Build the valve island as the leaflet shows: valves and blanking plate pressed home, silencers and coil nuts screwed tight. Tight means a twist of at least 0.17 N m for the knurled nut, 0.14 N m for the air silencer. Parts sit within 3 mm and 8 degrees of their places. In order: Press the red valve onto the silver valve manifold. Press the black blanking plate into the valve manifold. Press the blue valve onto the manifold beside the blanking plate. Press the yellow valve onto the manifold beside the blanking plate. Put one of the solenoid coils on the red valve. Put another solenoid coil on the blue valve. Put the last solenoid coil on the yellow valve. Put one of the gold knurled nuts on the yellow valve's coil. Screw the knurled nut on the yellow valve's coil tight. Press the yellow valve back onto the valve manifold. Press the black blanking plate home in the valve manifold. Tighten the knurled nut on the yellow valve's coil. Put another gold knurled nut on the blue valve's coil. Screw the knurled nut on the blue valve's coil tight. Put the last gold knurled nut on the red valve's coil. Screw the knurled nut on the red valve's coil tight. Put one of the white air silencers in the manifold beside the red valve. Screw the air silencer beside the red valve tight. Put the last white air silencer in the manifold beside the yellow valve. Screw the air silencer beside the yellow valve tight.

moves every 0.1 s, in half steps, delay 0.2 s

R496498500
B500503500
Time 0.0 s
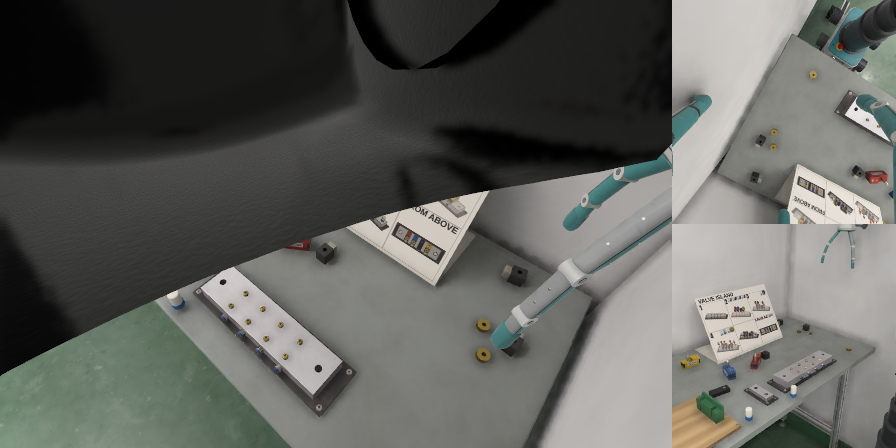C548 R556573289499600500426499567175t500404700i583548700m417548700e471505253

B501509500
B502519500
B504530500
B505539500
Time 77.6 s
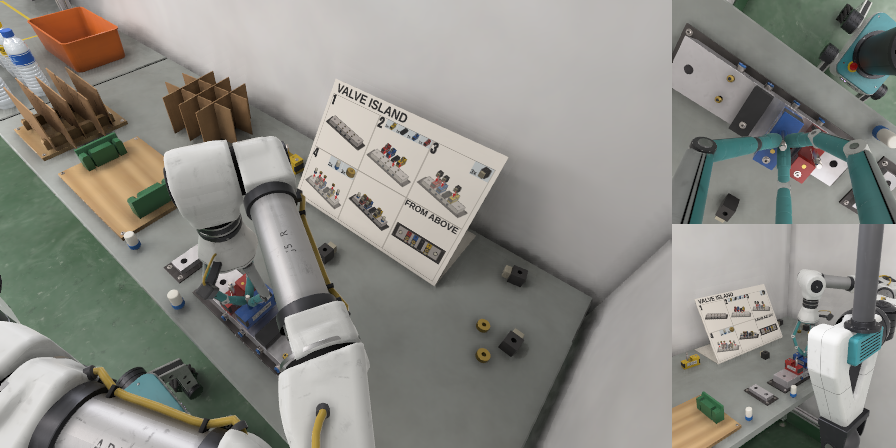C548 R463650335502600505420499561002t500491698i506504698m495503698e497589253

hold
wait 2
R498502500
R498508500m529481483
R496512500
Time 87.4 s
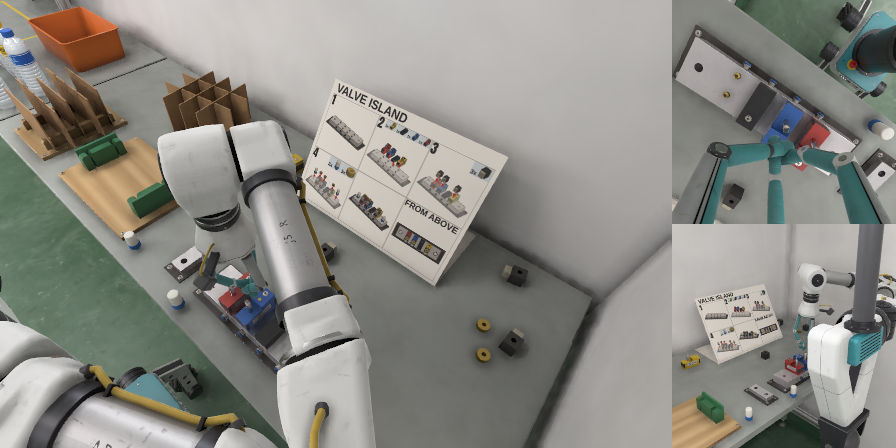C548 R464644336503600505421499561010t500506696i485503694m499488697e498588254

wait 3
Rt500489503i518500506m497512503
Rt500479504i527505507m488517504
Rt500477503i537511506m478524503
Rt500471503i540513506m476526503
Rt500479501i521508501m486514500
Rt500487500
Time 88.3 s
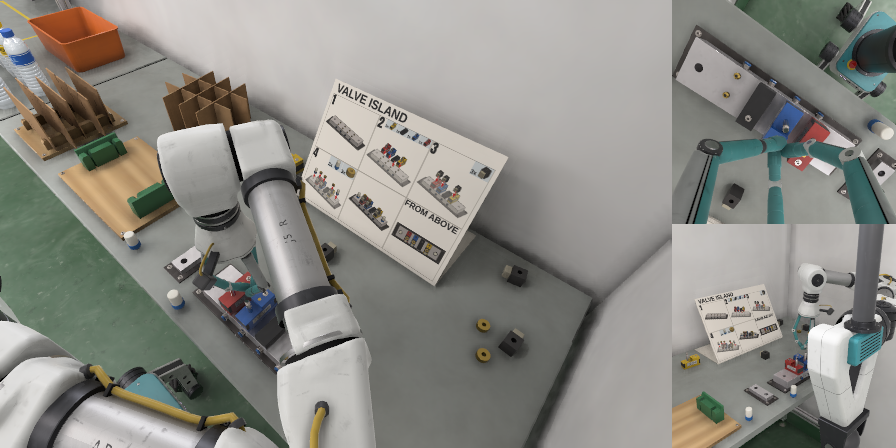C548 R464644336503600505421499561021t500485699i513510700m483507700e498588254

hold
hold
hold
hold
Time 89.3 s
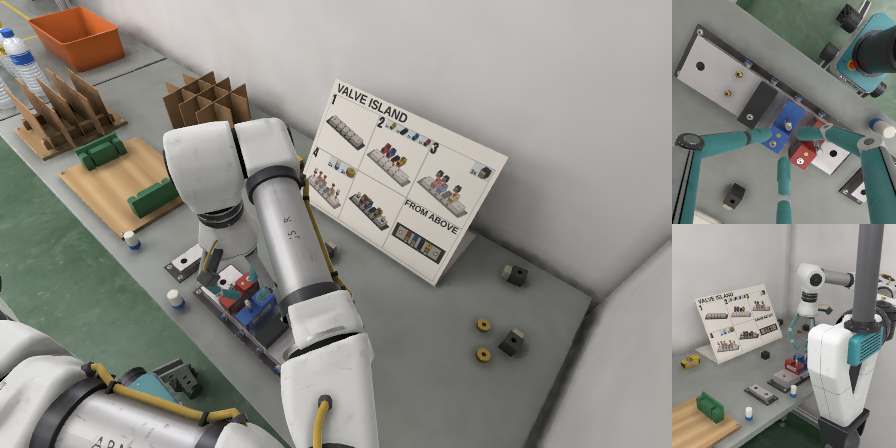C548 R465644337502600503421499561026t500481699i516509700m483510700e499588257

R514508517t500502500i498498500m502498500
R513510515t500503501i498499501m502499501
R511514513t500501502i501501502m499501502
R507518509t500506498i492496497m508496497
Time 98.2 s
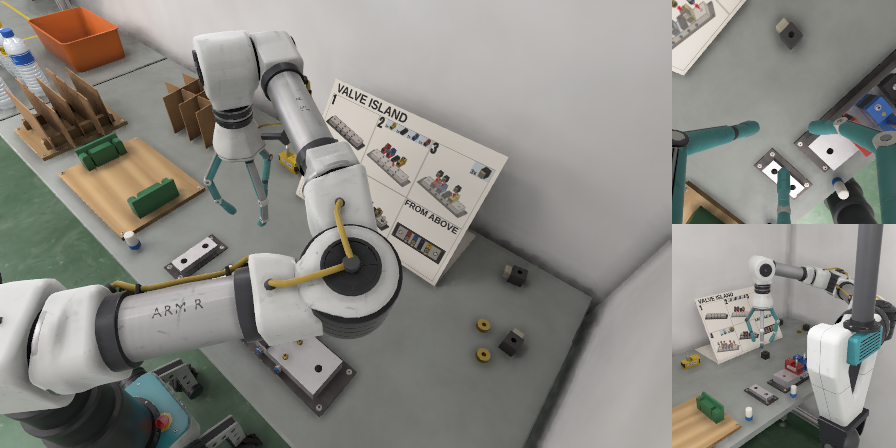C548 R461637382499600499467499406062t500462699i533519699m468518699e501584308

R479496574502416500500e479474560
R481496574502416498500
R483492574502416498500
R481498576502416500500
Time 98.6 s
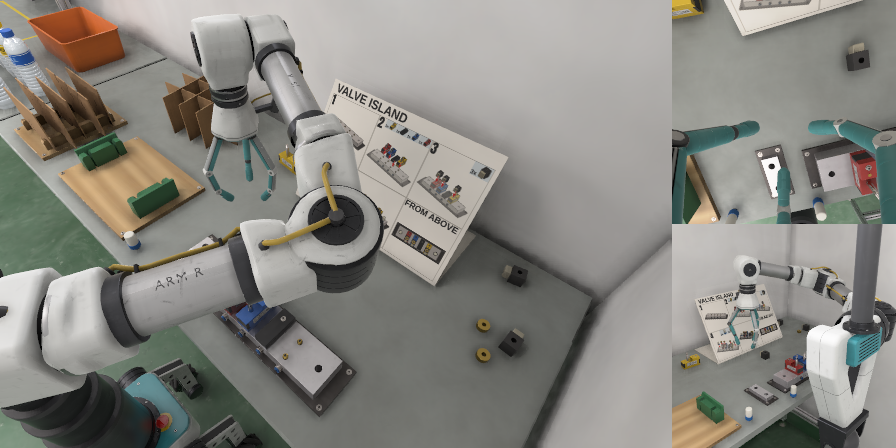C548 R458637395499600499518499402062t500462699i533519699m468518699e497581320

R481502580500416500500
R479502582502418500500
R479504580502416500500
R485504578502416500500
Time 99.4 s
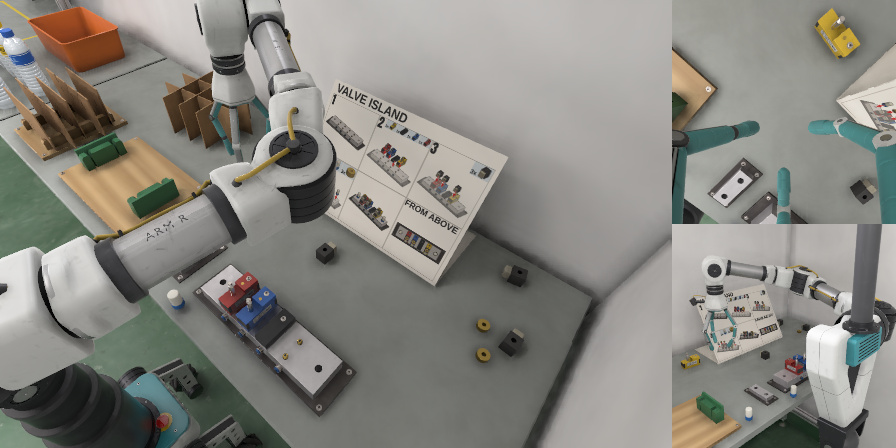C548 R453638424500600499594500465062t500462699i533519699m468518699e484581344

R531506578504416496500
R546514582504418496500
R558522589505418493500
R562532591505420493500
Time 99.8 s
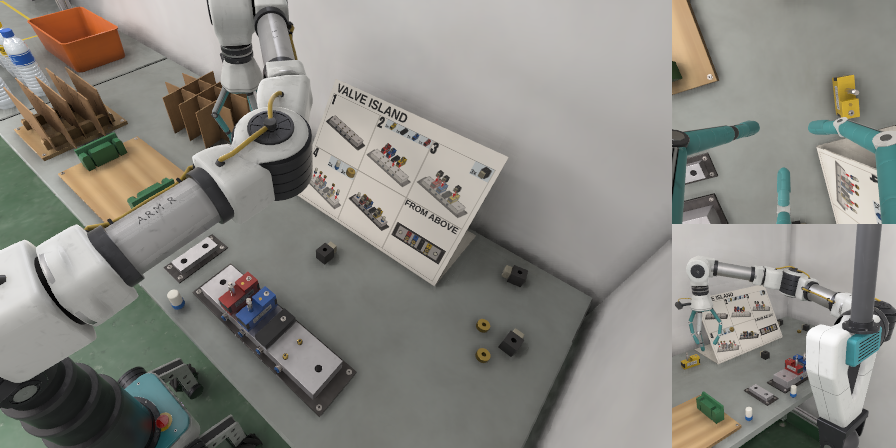C548 R457639438501600500599499516062t500462699i533519699m468518699e476581353

R564538585505422491500
R560554567505442493500
R555570549503466494500
R537574527
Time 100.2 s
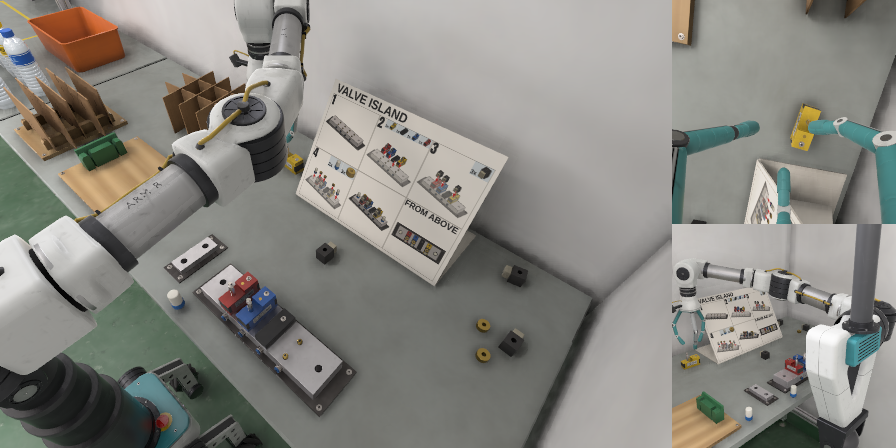C548 R468645453503600503580496560062t500462699i533519699m468518699e466583363

R515564513502496498500
R502538502
hold
R498502498
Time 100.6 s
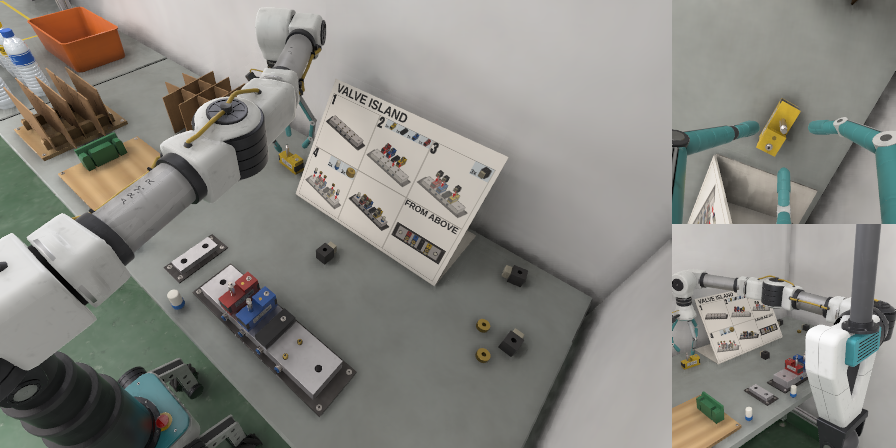C548 R474658459504600504574494567062t500462699i533519699m468518699e462588366

hold
hold
hold
hold
R496496496
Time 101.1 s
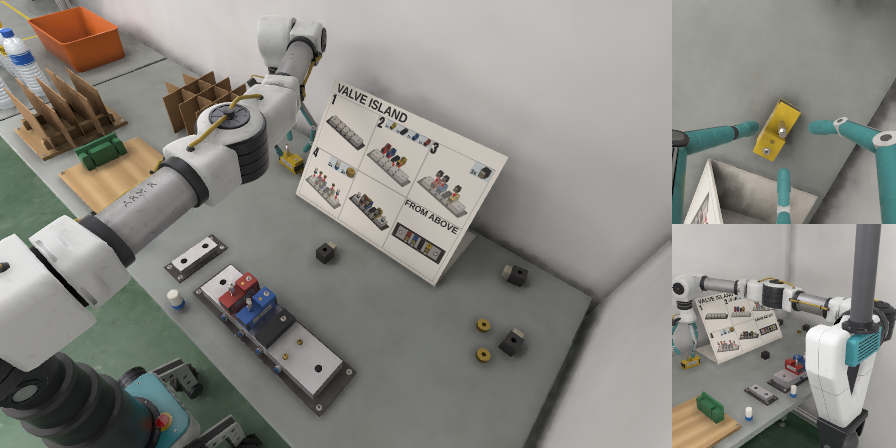C548 R475659459505600504574494567062t500462699i533519699m468518699e462589366

hold
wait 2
R496504498
R496510498
R498518498
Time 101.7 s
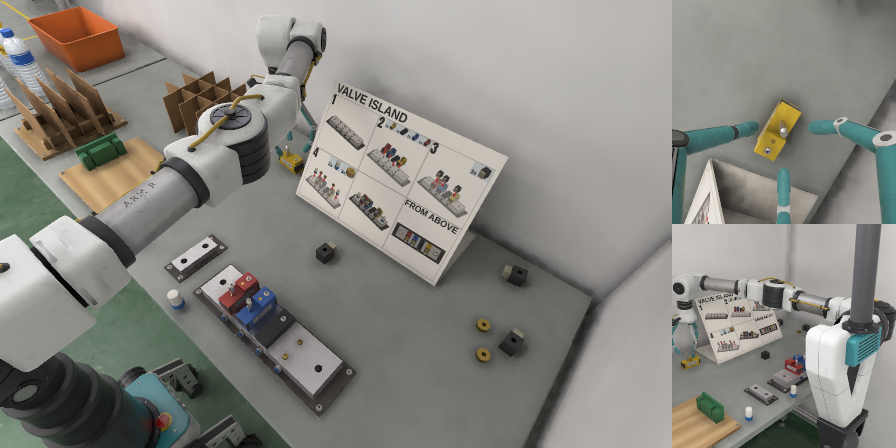C548 R475659458505600504574494567062t500462699i533519699m468518699e463589366

R498522498
R498524500
R496526500
R496528500
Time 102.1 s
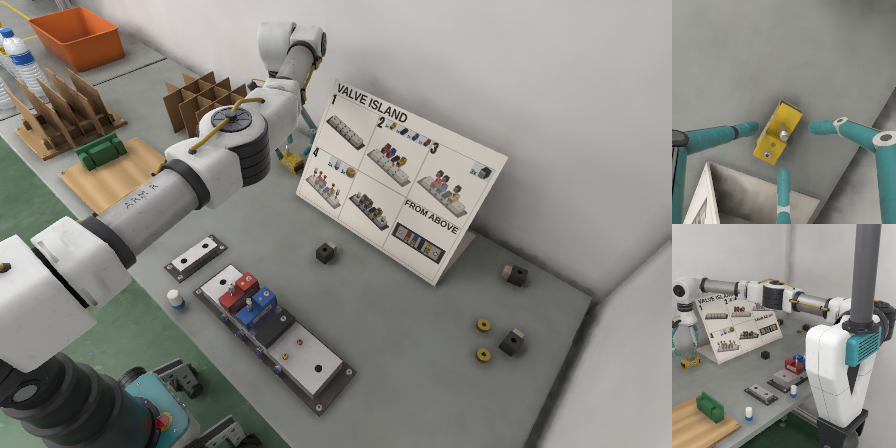C548 R475663458505600504574494567062t500462699i533519699m468518699e463591366

R496526500
R496522500
R496516500
hold
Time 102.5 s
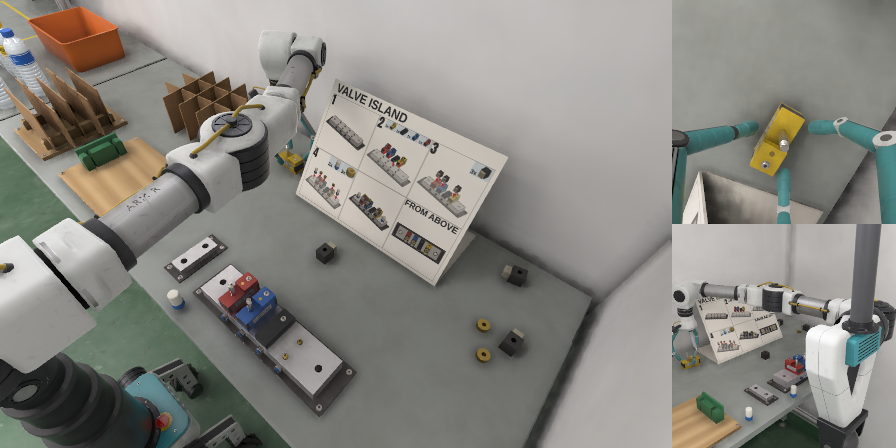C548 R475668459504600504574494567062t500462699i533519699m468518699e462593366

hold
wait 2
Rt500505500i496498500m504498500
hold
Rt500505500i496498500m504498500
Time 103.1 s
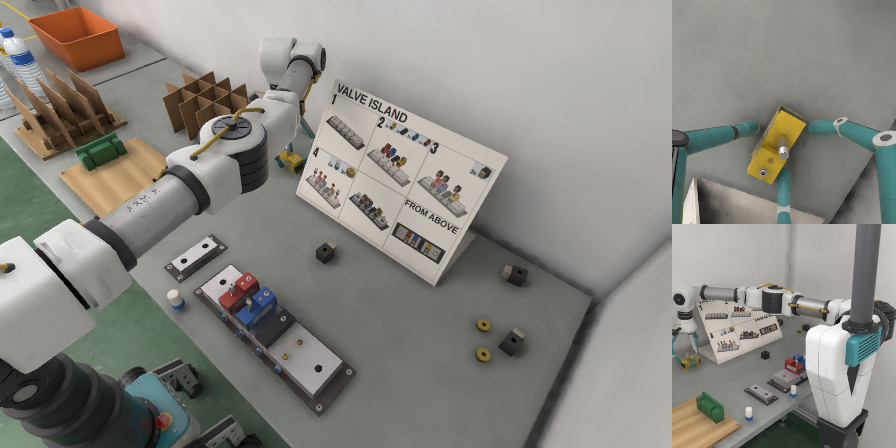C548 R474670459505600504574494567062t500462699i533519699m468518699e462594366

Rt500505500i496498500m504498500
Ri496498500m504498500
Rt500504500i496498500m504498500
Rt500504500i496498500m504498500
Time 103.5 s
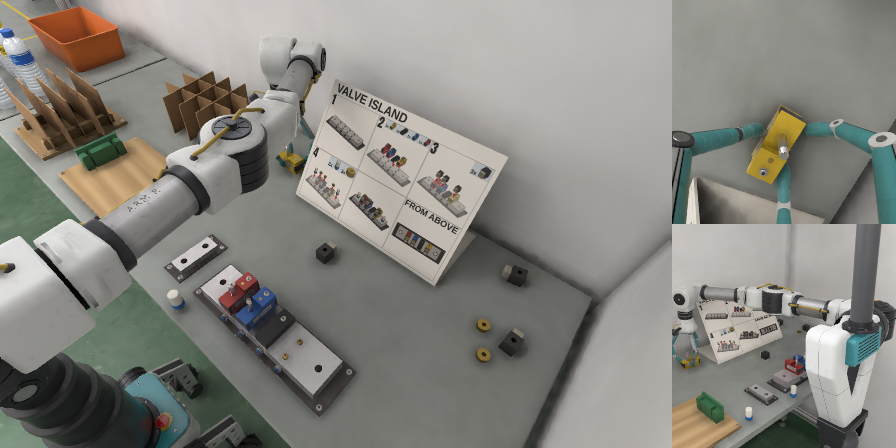C548 R474670459505600504574494567049t500470699i527516699m474515699e462594366

Rt500499500i496498500m504498500
Rt500499500i496497500m504498500
Ri496497500m504497500
R496498498i496497500m504497500
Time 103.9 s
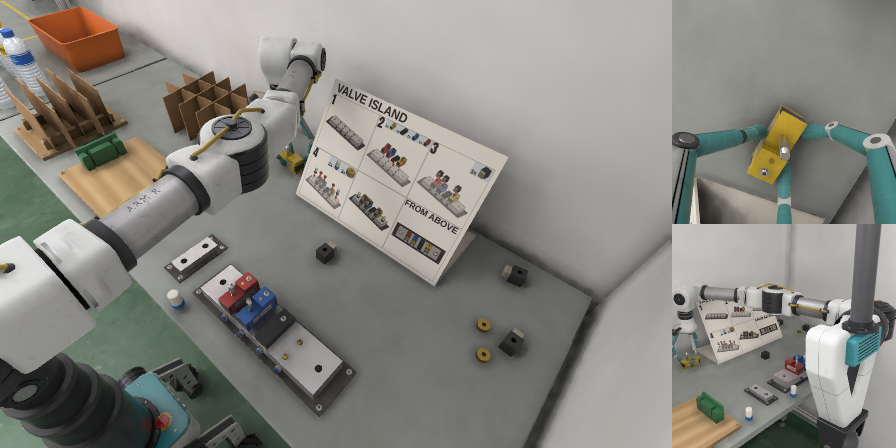C548 R475670459505600504574494567041t500471699i523514699m478513699e462594366

Ri496497500m499500500
Ri496497500
Ri496497500
Ri500499500
Rt500512497i487491495m515491495
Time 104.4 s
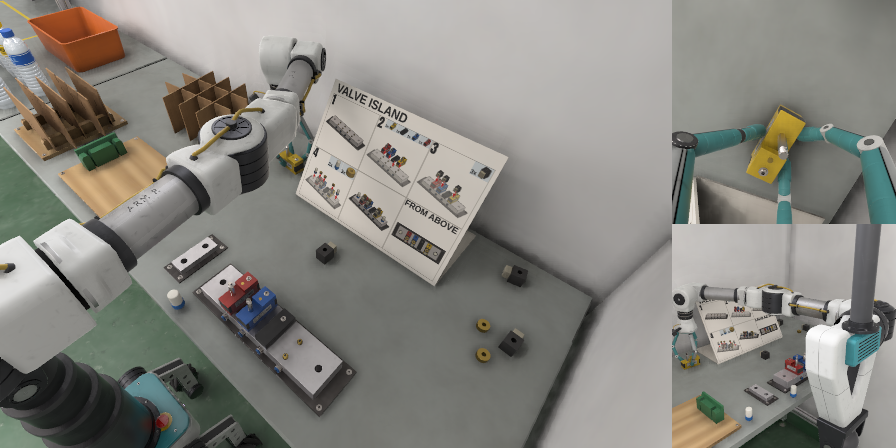C548 R474670459505600504574494567037t500470699i518511700m479512700e462594366

Rt500524492i472483487m529483488
Rt500533488i463477480m536478482
Rt500534488i474477485m523479488
Rt500536488i481475488m518478490
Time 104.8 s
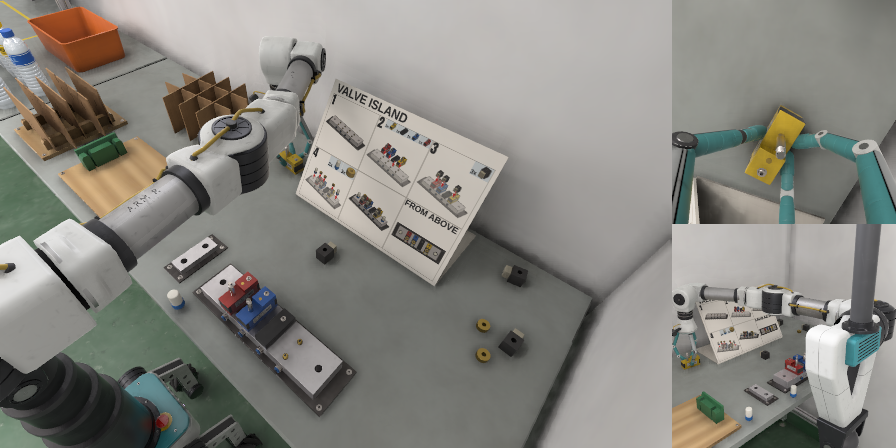C548 R474670459505600504574494567020t500473698i504510695m494510695e462594366

Rt500533489i482474488m517476490
Ri483473488
R496486496i484472487m516475489
R493466495
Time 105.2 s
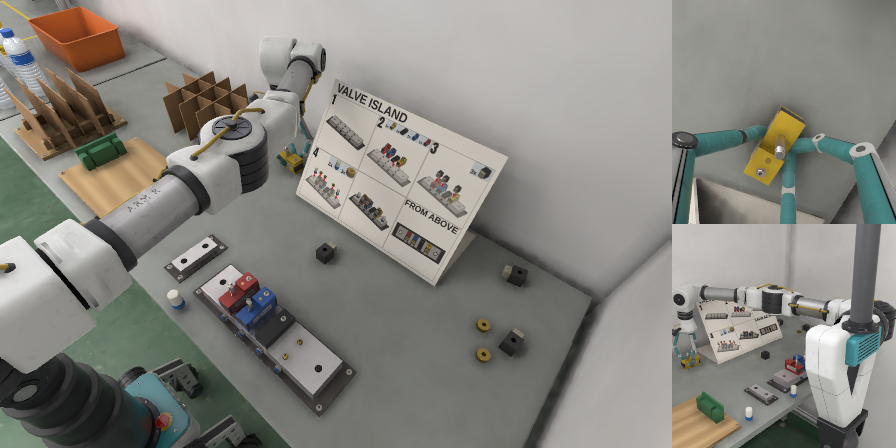C548 R474670459505600504574494567019t500473698i503509696m495509696e462594366

R483444486500508500500i485472488m514475490
R467426473498524502500
R451424452496536504500t500535488i487471488m512475490
R440434437497542506500
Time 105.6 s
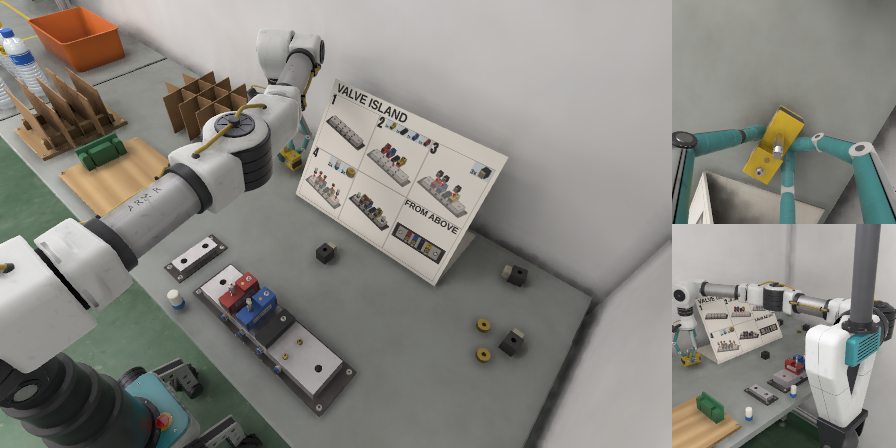C548 R472662457505600504577494563018t500471699i503508696m495508696e465590364

R431446426497542506500i489471489m511476491
R429456420497544506500i490471489m510476491
R433460422494552505500
R445466429496564504500i491470490m508475492
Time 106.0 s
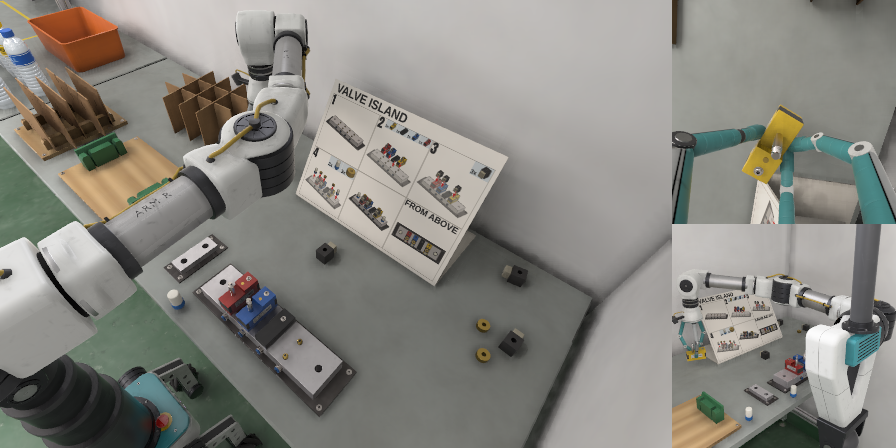C548 R461652445502600502591497541018t500471699i504507696m494507696e475586355

R462468433496574502500
R478470432498578502500t500537487i492471490m507475492
R491472426498580502500i493472490m506474492
R499474420500580502500
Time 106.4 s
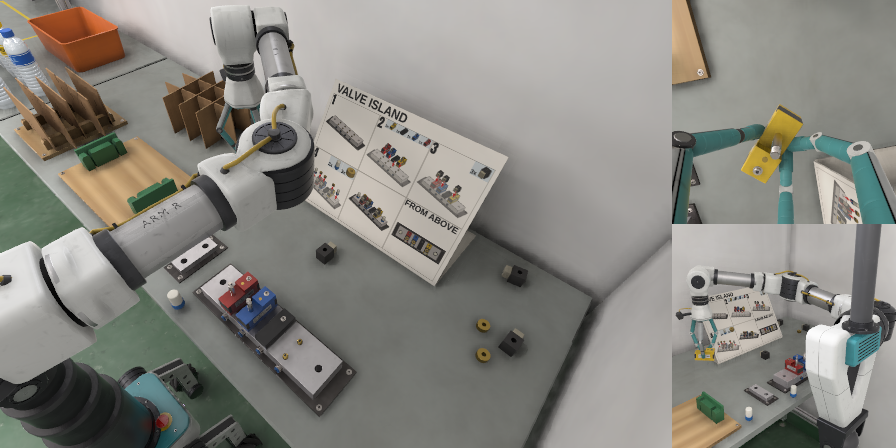C548 R454647432501600500600499501018t500470699i503506696m494506696e481585348

R507478417498580502500
R511482417498580500500
R515486420498582500500
R517488422498582500500e536494432
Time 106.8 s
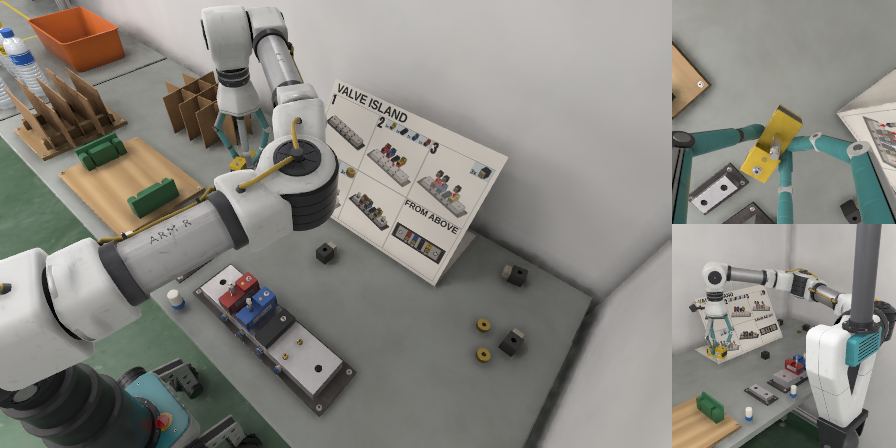C548 R455643418500600500588500453018t500470699i503506696m494506696e489584337

R519490424498582500500
R521492424498580500500
R521496424500580500500
R525498425500580500500
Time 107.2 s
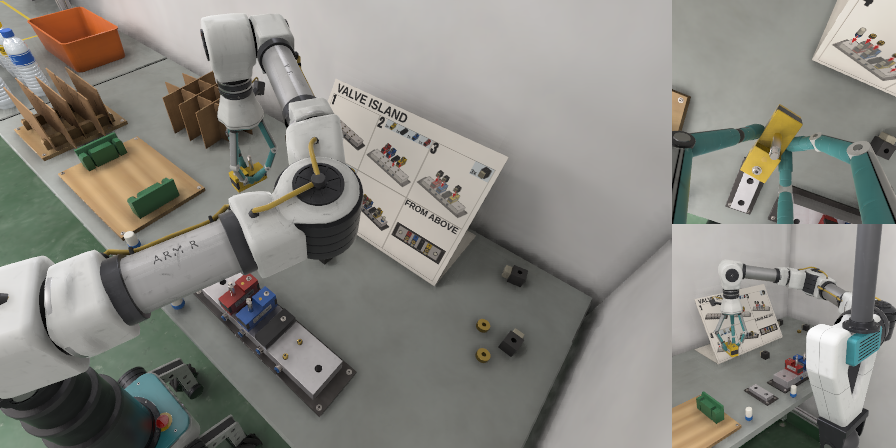C548 R459642404501600500555499416018t500470699i503506696m494506696e496583324

R529498425500580500500
R533496423498580502500
R535496421498580502500i494473491
R539498420498580500500
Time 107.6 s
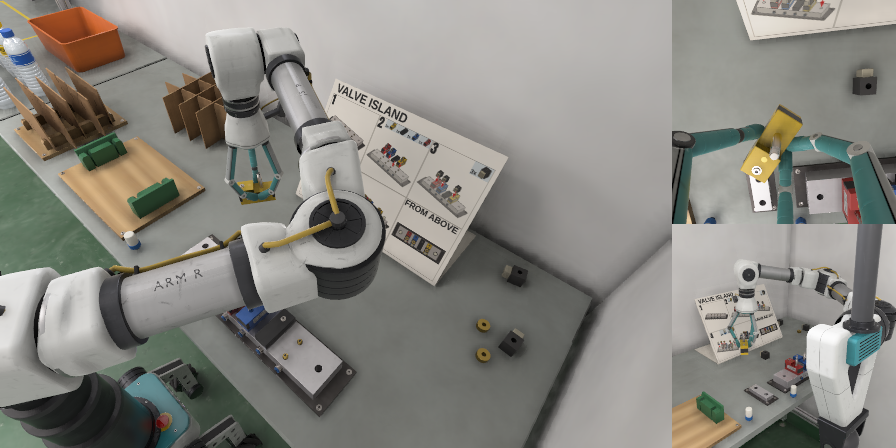C548 R464642390500600500508500400018t500470699i503506696m494506696e500584310

R541500422498580500500
R541500422498580500500
R539500420500580500500e507500403
R537500418500580500500
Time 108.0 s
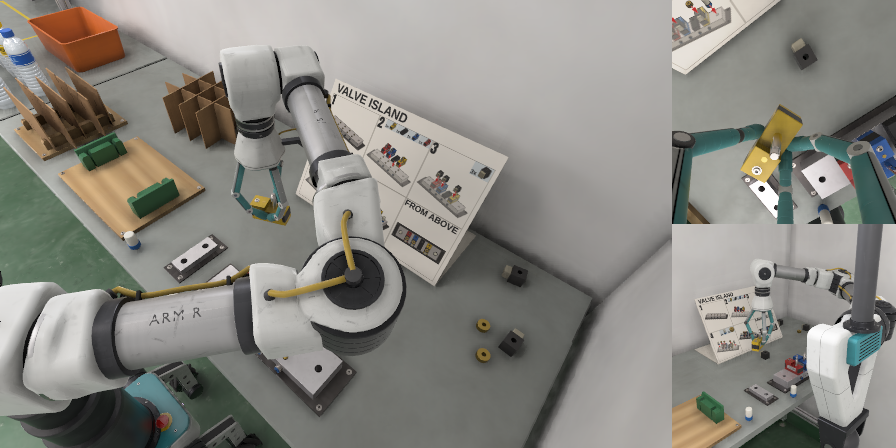C548 R472642376499600500460499408018t500470699i503506696m494506696e503585294

R535500421500580500500
R535500425498580500500
R537502424498580500500
R539504422498580500500t500539486m506475492
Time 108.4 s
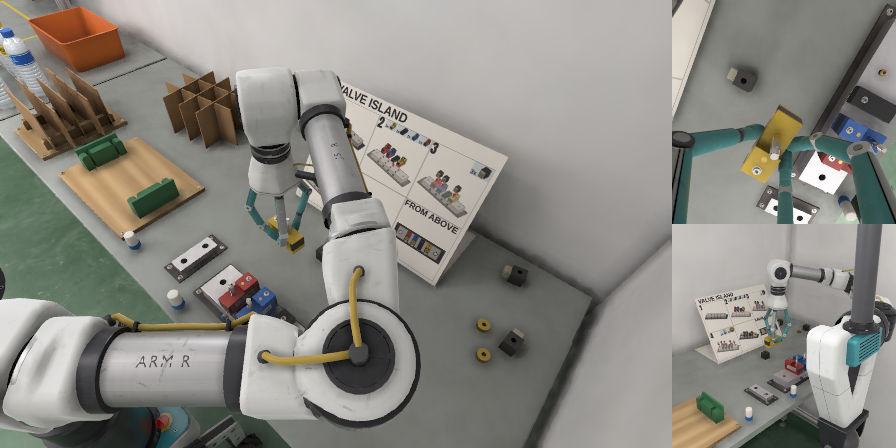C548 R479643362499600501421500439018t500470699i503506696m494506696e503585278

R541506418498580500500
R541510418498580500500e475504402
R537510420500580498500
R531512423500580498500
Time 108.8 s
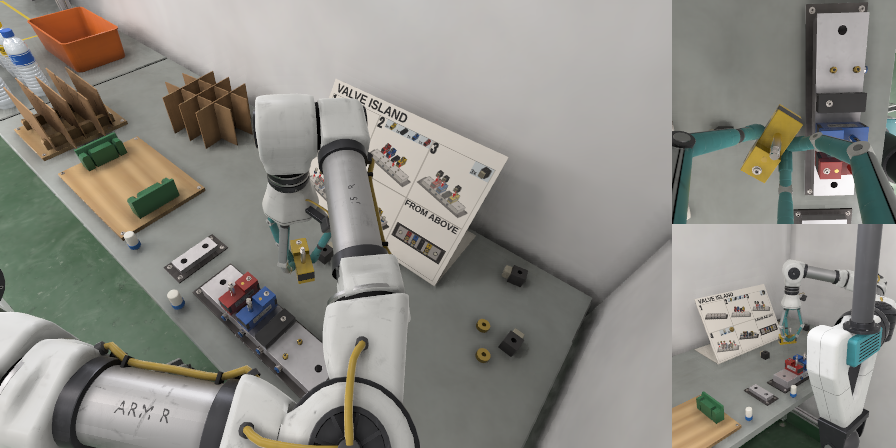C548 R486645347499600500401499484018t500470699i503506696m494506696e500587261

R517516426498580498500
R504518435498580500500
R482520435498574500500
R456528432498564498500
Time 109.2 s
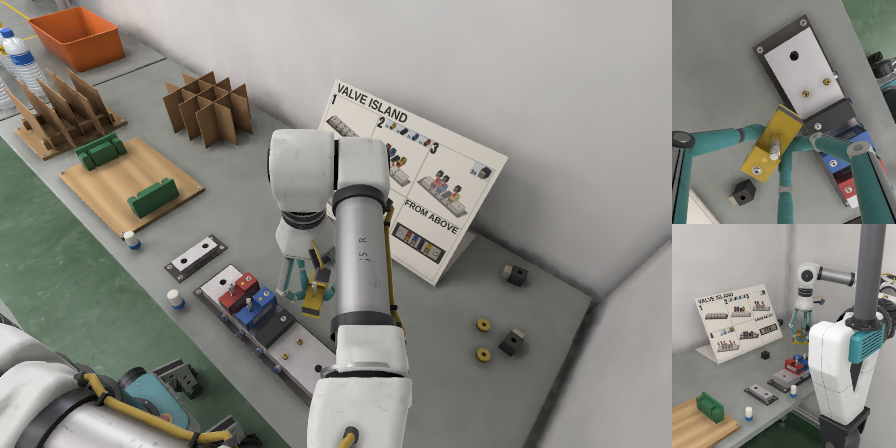C548 R491648334499600500406499533018t500470699i503506696m493506696e495587247

R448534436498550496500
R455540452498532498500i495473492
R473532470498518500500e479512464
R487518487
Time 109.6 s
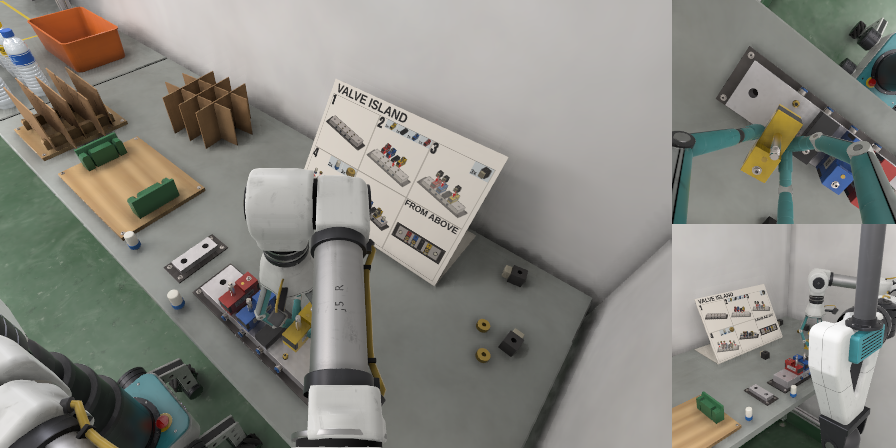C548 R483654323501600499422501562018t500470699i503506696m494506696e489588236

R494504497500502500500
hold
hold
hold
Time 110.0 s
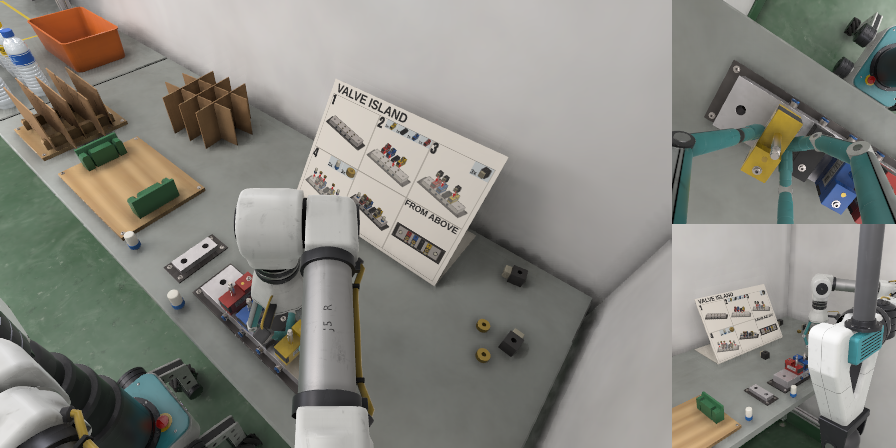C548 R482657321501600499424501565018t500470699i503506696m494506696e488590234

R498498500
hold
R498498502
hold
R498498502
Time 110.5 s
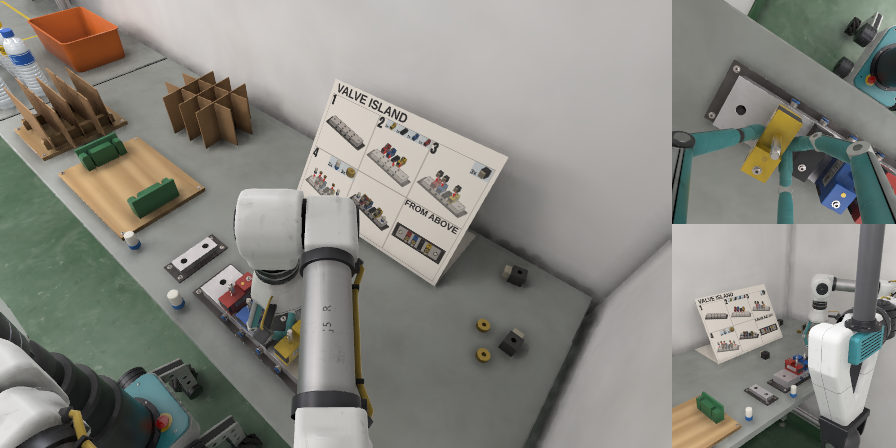C548 R482657321500600499424501565018t500470699i503506696m494506696e488590234

hold
hold
R496498500502500498500
R494500501
R492502501504500498500
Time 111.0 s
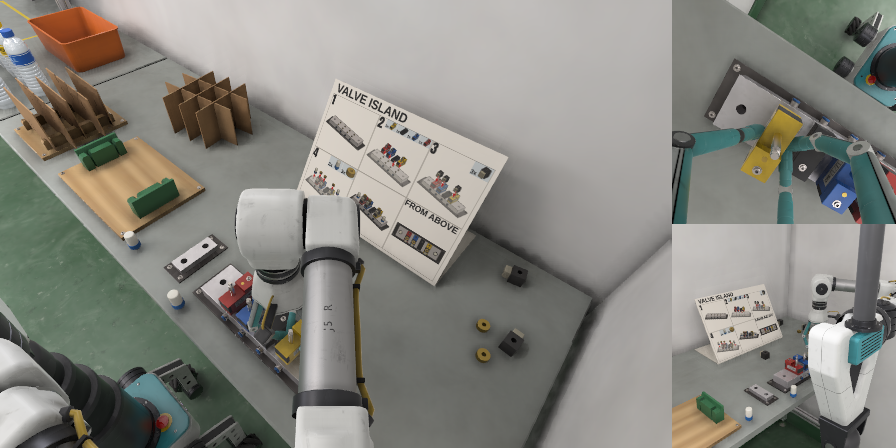C548 R482657321501600499424501564018t500470699i503506696m494506696e488590234

R492502503504500498500
R492502503506498497500
R492502501
hold
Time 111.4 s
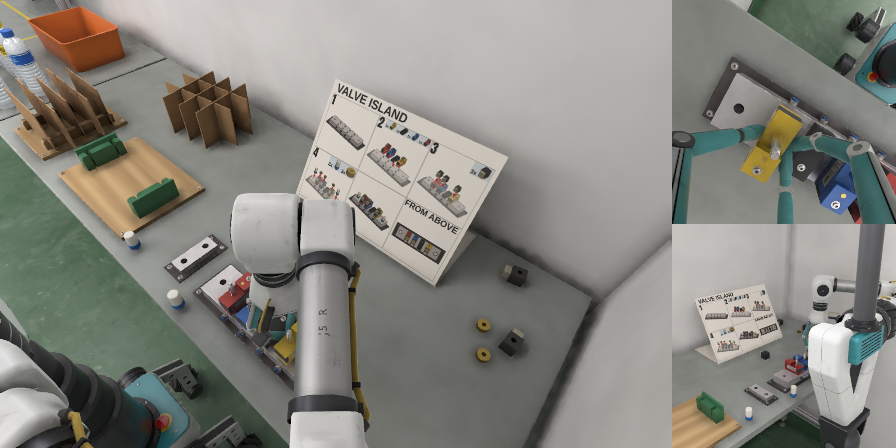C548 R482658322502600502423500564018t500470699i503506696m494506696e487590233

hold
hold
hold
hold
hold
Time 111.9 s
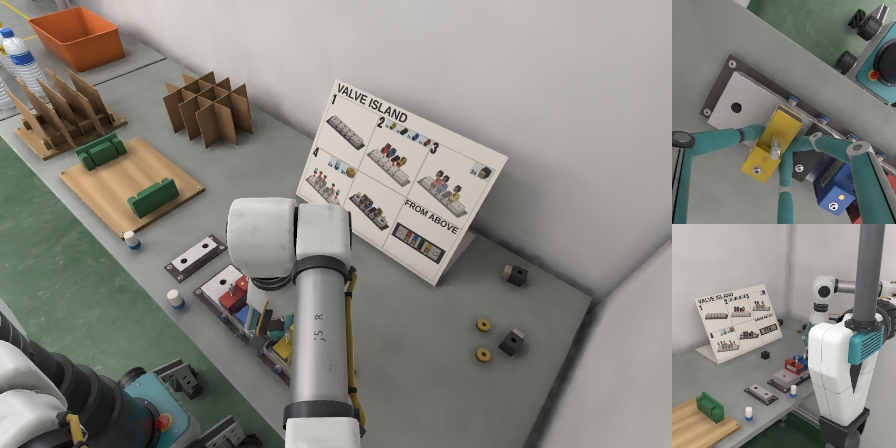C548 R481659322502600503423500564018t500470699i503506696m494506696e487590232

R496494500
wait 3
R496498500
R496502500
R496508500
R498512500
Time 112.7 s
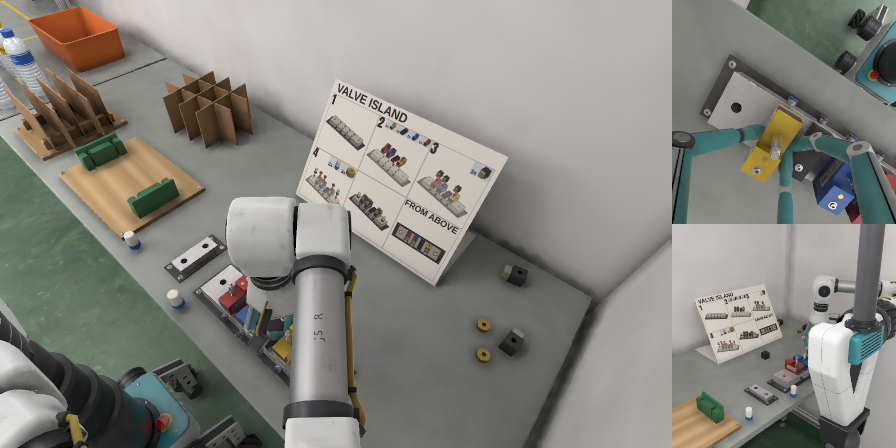C548 R481658322502600503423500564018t500470699i503506696m494506696e487590232

R498514500
R498514500
R498514502
hold
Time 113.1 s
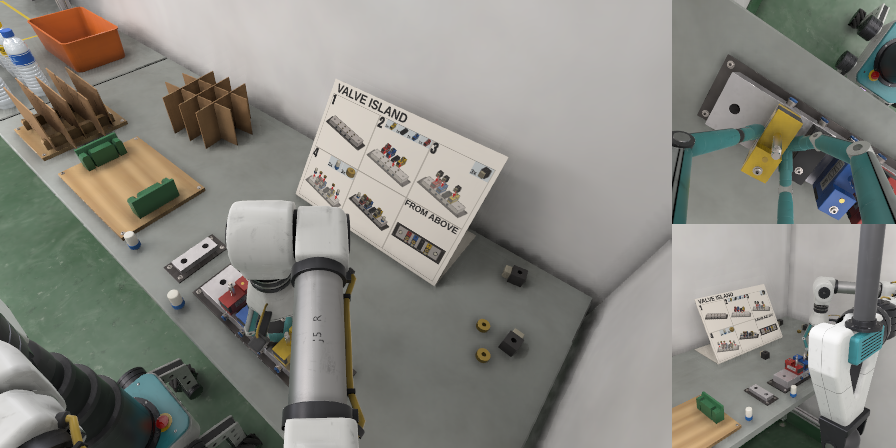C548 R481660322502600503423500564018t500469698i504506696m494506696e487590232

hold
R500510502
R500512502
Rt500540486m505476494
R500514502
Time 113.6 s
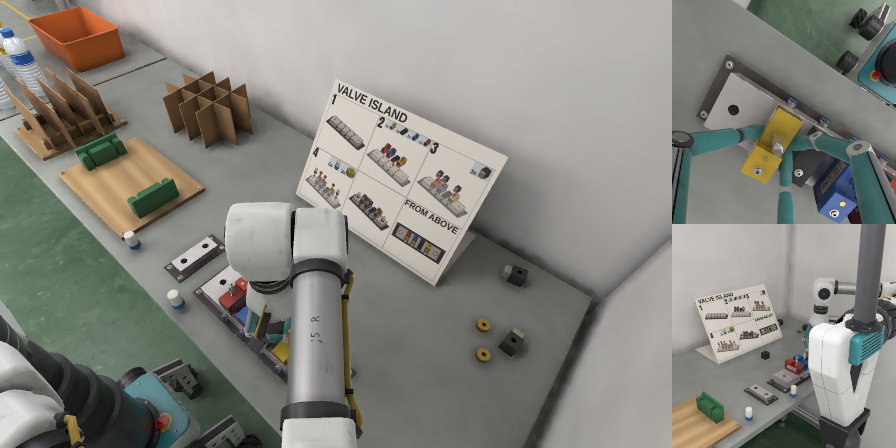C548 R481661322503600503423500564018t500469698i504506696m494505696e487590232

hold
R498510500
R498512500
hold
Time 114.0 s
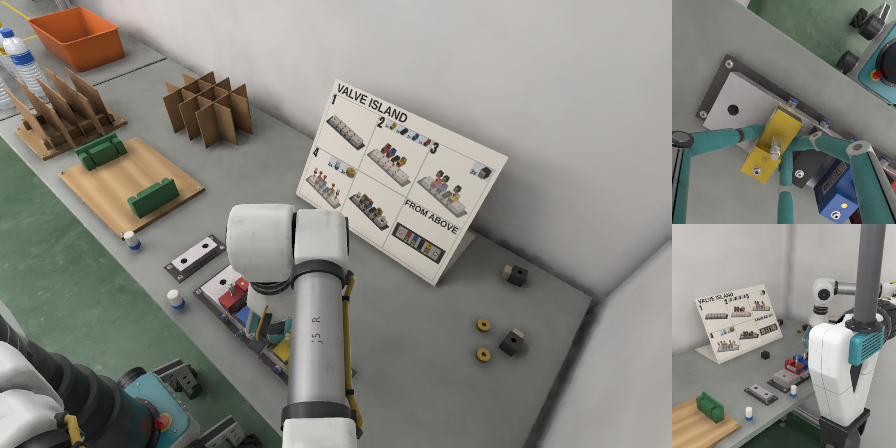C548 R481661322503600503423500564018t500469698i504506696m494505696e487590232

R498514500
hold
Rt500536489i474482484m526483485
hold
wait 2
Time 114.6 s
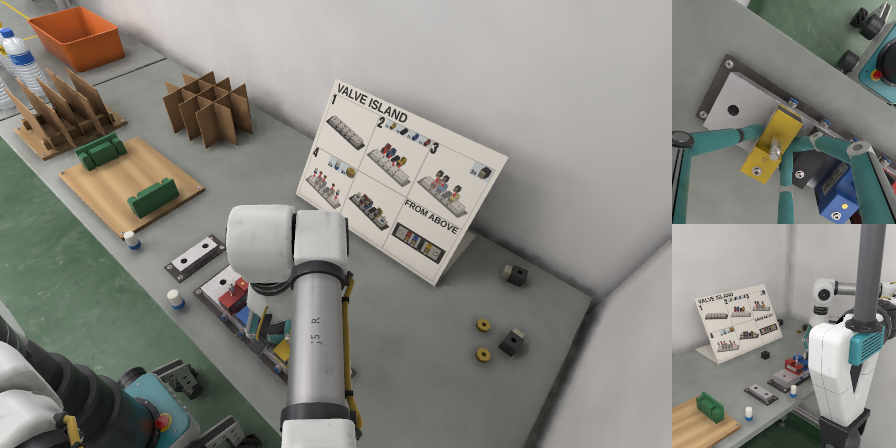C548 R481662322503600503423500564017t500470698i503507696m495507696e487590232

R496512502
R496514502
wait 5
R498502500500500500500
R496506500502500502500
R496506502i476480485
R496502502
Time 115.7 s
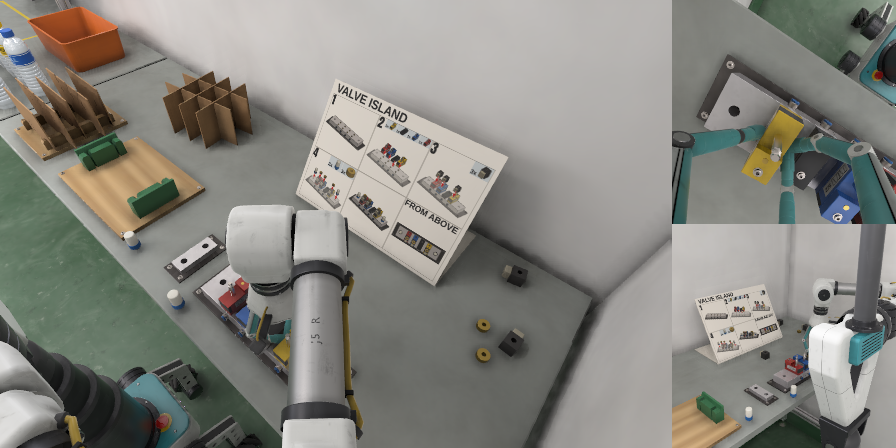C548 R481662322503600503423501564018t500471698i502508696m495507696e487590232

R496500502
R496496502
R494494503
R494492503
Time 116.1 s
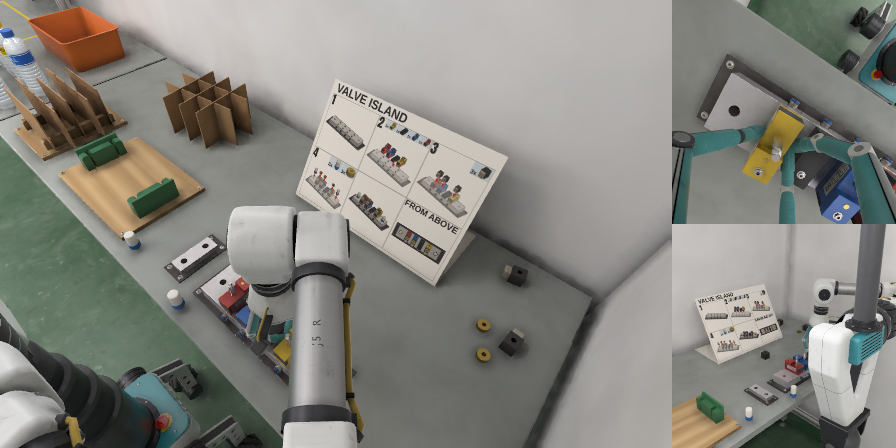C548 R481661322503600503423500564018t500471698i503508696m495507696e487590232

hold
hold
hold
hold
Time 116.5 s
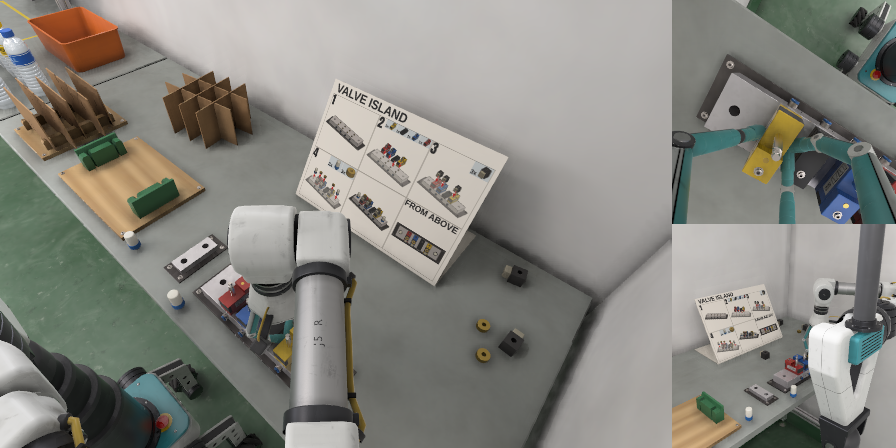C548 R481661322502600503423500564018t500471698i503508696m495507696e487590232

hold
Rt500480502i517504504m486504504
hold
Rt500479502i519503504m482505504
Rt500479500i514504502m488504502
Rt500484499i503501500m497501500
